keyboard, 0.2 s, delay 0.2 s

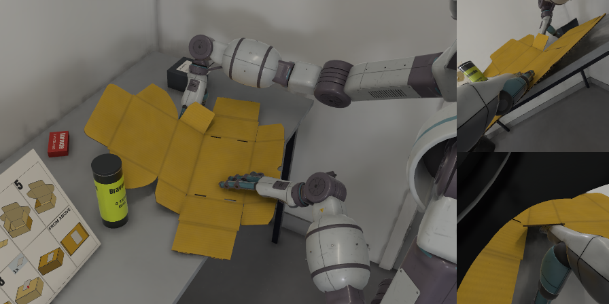R -66 1006 1333, 5 99 9, -40 10 -91, 119, tips -2 -32 139, 36 175 123, 6 190 126. L 138 1050 982, -24 96 15, 86 28 -42, 34, tips 71 -128 92, 37 -176 120, 6 -189 126. Base. Camera 1810, 3 65 76, 100 -4 0

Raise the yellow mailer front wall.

R> d1 w1 i1 L> a1 r9 i2 q1 j3 x16 thumb -1 -1 -1 index 0 -1 -1
